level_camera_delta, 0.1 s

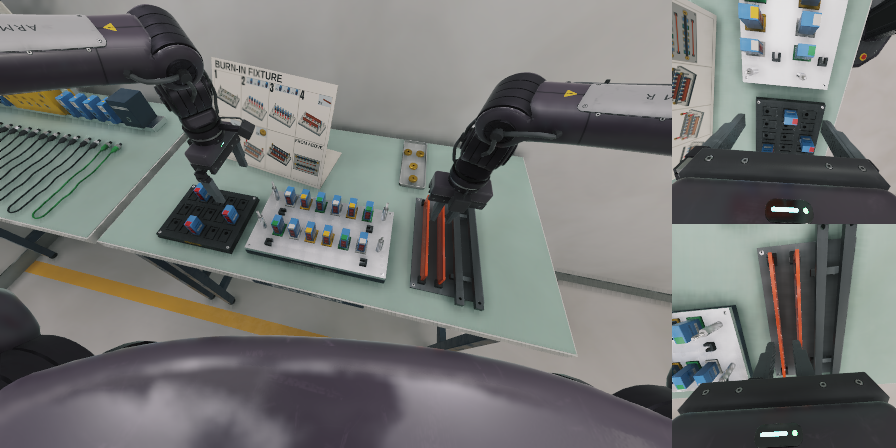R 257 477 329, 0 100 0, 97 0 -24, 24. L -251 423 401, 1 100 0, -23 0 -97, 110. Base. Camera 601, 0 84 54, 100 0 0

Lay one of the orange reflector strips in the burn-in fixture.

R493523502500500500500 L500500499
